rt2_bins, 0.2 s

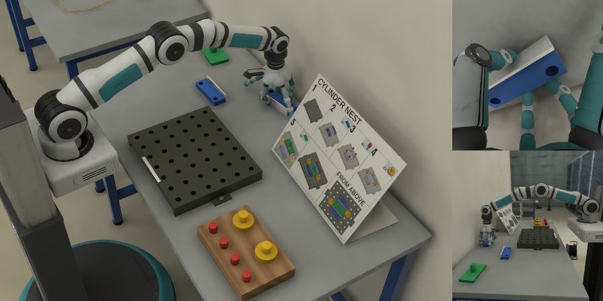R 806 -4 21, 9 1 -100, 98 16 9, 52, tips 0 -36 148, 113 -37 129, 19 27 148, -19 27 148, -113 -37 129. Base. Camera -206 -1251 1372, 38 59 -71, 84 -54 0

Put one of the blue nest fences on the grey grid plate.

0 128 128 128 128 128 128 199 128 143 123 126 129 130 126 126 124 129 125 124 130 129 130 128 128 128
